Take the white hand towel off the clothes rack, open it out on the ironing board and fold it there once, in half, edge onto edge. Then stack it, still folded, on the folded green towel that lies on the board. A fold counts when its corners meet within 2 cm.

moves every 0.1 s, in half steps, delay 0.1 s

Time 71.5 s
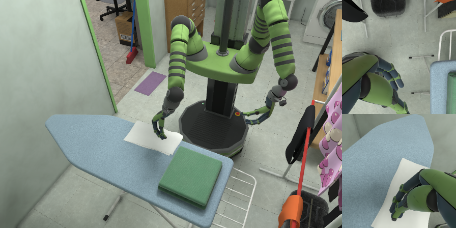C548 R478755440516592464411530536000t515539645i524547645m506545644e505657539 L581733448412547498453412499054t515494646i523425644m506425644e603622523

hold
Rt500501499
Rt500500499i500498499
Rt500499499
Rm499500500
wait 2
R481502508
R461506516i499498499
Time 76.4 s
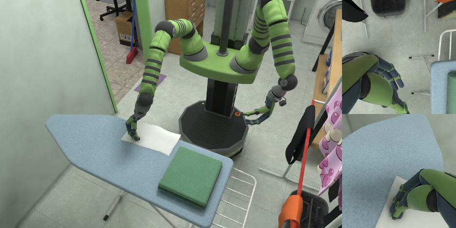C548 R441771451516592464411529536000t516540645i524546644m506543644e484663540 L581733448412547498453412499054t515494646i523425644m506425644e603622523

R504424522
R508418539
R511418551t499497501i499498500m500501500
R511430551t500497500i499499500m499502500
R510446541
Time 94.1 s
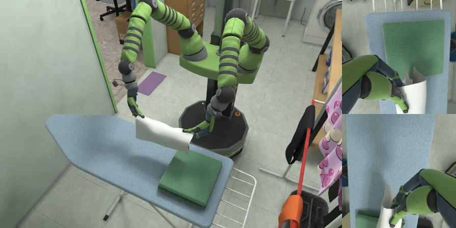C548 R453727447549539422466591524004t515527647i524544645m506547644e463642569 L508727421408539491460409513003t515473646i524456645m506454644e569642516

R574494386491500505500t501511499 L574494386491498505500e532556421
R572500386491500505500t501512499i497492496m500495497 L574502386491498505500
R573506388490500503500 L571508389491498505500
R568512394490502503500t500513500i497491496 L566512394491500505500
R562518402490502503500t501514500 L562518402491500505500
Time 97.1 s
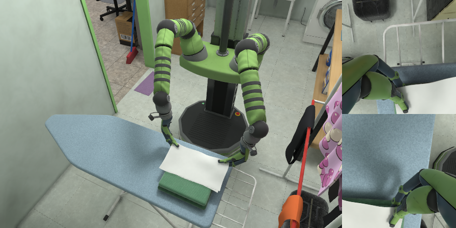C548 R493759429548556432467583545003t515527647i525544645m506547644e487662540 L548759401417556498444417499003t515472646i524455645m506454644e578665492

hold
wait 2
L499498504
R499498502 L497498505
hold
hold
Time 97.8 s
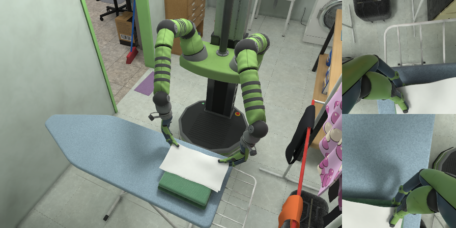C548 R493759429548556433467583545003t515527647i525544645m506547644e487662540 L548759402417556498444417498003t515472646i524455645m506454644e578665492

R499498504
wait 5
Rt500511500i497494497m500497498 Lt501489500i497506496m500503498
Rt500501500i499506499m500506499 Lt500499500i499495498m500493499
Rt500492500i501517499m500515499 Lt500508500i500484499m500484499
Rt500488499i500520499m500516499 Lt500512500i500481499m500483499
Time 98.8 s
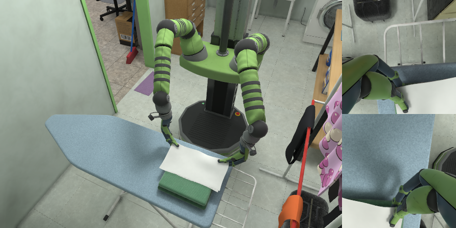C548 R493759429548556433467583545004t515528647i524545645m506549644e486662540 L548759402417556498444417498004t515472646i524453644m506452644e578665492

Rt500489500i499516500m500512500 L499498502t500512500i499484500m500484500
Lt500506500i499493500m500487502
Ri499502500 Lm500488503
Lm500488504
R499496502 L503502503m500488504
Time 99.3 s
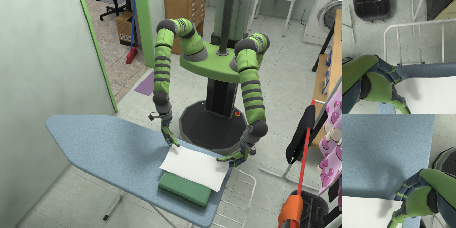C548 R493759429548556433467583545034t515516647i523566644m506565643e486662540 L548758402417556498444417499032t515484647i523434643m506438641e578665492

R497494505 L505500503m500487504
R489492512 L515500502m500487505
R479492521 L530498497i500501500m501486505e508506491
R469494528 L543500495e514506490
R466494531 L548498494e519506486
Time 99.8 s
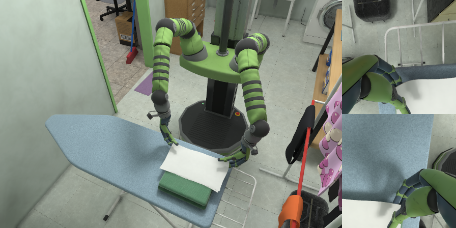C548 R491758431548556433467583545034t515516647i523566644m506565643e485660541 L550758401418557498444418498037t515484647i523435644m506429645e579664492

R464492534 L546490494m500505499e521502487
R467486535 L549484496m500509498
R471470542 L551470503m500509498
R476448551 L554448513
R482426566 L558426526
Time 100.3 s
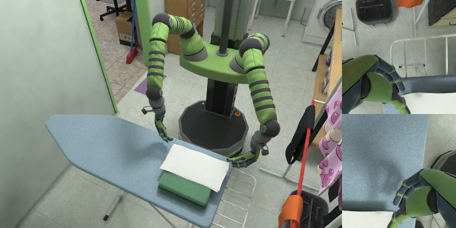C548 R484755437548556433467583545034t515516647i523566644m506565643e481656546 L560756400417556498444417498035t515484647i523435644m507433644e583663491

R492410576 L562408540
R502402583 L564402552
R512402588 L563400564e525416553
R522406592 L560404574e522416560
R527410594502500499500 L555410579
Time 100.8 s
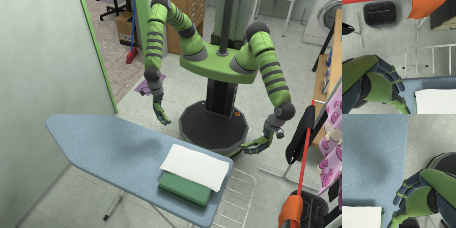C548 R483739451548556432467583545034t515516647i523566644m506565643e480639560 L571739408417556497444417499034t515484647i523435644m507434644e588648498

R526422584 L547422573
R523438568 L539438559
R516458545 L525460541
L515478523
R503490511 L505490511
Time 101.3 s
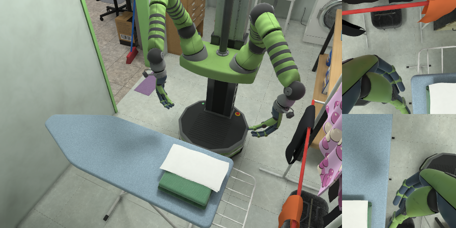C548 R488724467548556433468583545034t515516647i523566644m506565643e482626576 L581724421417556497444417499034t515484647i523435644m507434644e593634510

hold
hold
hold
hold
L501498502
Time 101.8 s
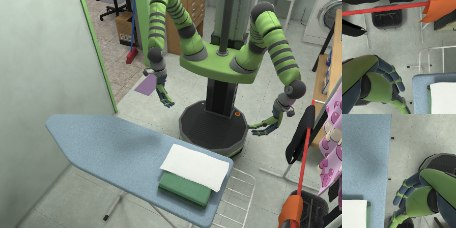C548 R488724467548556433467583546034t515516647i523566644m506565643e482625578 L581724422417556498444417498034t515484647i523435644m507434644e594633511

hold
hold
hold
hold
hold
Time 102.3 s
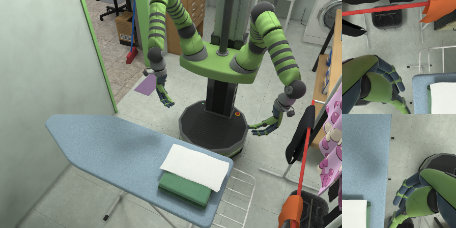C548 R488724467548556433467583546034t515516647i523566644m506565643e482625578 L581724422417556498444417498034t515484647i523435644m507434644e594633511

done
